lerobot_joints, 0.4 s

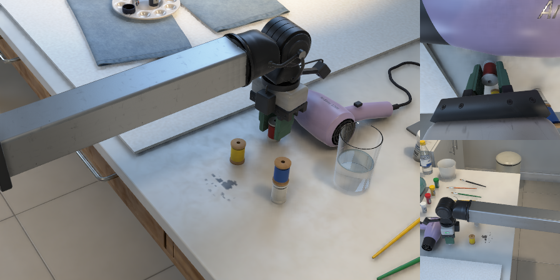R joints -89 92 324 389 0 -92 169, -34 1254 29, 1 0 -100, 99 17 0, 26. Camera 687 587 793, -63 45 -64, 57 82 2
{"j1.pos": -88.8, "j2.pos": 91.6, "j3.pos": 324.5, "j4.pos": 389.0, "j5.pos": -0.3, "j6.pos": -91.7, "j7.pos": 169.0, "grip.pos": 28}

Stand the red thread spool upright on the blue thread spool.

{"j1.pos": -88.7, "j2.pos": 94.4, "j3.pos": 326.0, "j4.pos": 389.3, "j5.pos": -0.3, "j6.pos": -94.4, "j7.pos": 168.9, "grip.pos": 0}
